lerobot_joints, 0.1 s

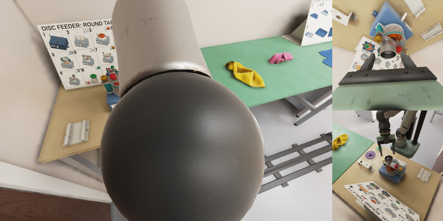R joints 71 -18 63 102 42 71 119, 476 128 221, 36 35 -87, -70 71 0, 73. Torso joints 330. Base. Camera 4 128 485, 59 -18 -79, -29 -96 0
{"j1.pos": 71.5, "j2.pos": -18.5, "j3.pos": 62.6, "j4.pos": 101.8, "j5.pos": 42.1, "j6.pos": 70.7, "j7.pos": 119.4, "grip.pos": 66, "t1.pos": 330.5, "forward.pos": 0.0, "left.pos": 0.0, "turn_left.pos": 0.0}

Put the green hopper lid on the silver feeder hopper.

{"j1.pos": 77.6, "j2.pos": -22.8, "j3.pos": 64.2, "j4.pos": 101.9, "j5.pos": 47.2, "j6.pos": 74.2, "j7.pos": 115.5, "grip.pos": 66, "t1.pos": 330.9, "forward.pos": 0.0, "left.pos": 0.1, "turn_left.pos": 0.0}
